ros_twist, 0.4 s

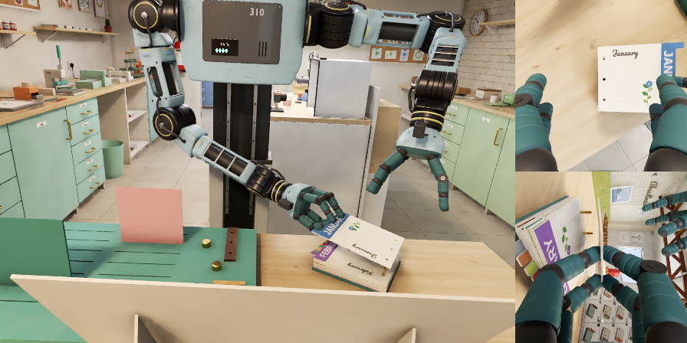R 353 230 85, 67 73 -12, 6 10 99, 0, tips 18 -5 130, 19 6 130, -19 7 130, -19 -4 131. L 427 348 180, 36 -23 -91, -54 -84 0, 112, tips 18 66 131, 19 -66 131, -19 -66 131, -19 66 131. Base. Camera 1062 40 441, -94 2 -33, 0 100 4

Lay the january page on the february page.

right_twist: {linear: {x: 0.002, y: 0.000, z: -0.012}, angular: {x: -0.01, y: 0.00, z: -0.01}}
right_gripper: {position: 0.000}
right_thumb: {thumb_x: 0.000, thumb_y: 0.000, thumb_z: 0.000}
right_index: {index_x: 0.000, index_y: 0.000, index_z: 0.000}
right_middle: {middle_x: 0.000, middle_y: 0.000, middle_z: 0.000}
right_ring: {ring_x: 0.000, ring_y: 0.000, ring_z: 0.000}
left_twist: {linear: {x: 0.000, y: 0.000, z: 0.000}, angular: {x: 0.00, y: 0.00, z: 0.00}}
left_gripper: {position: 0.112}
left_thumb: {thumb_x: 0.000, thumb_y: 0.000, thumb_z: 0.000}
left_index: {index_x: 0.000, index_y: 0.000, index_z: 0.000}
left_middle: {middle_x: 0.000, middle_y: 0.000, middle_z: 0.000}
left_ring: {ring_x: 0.000, ring_y: 0.000, ring_z: 0.000}
cmd_vel: {linear: {x: 0.000, y: 0.000}, angular: {z: 0.000}}
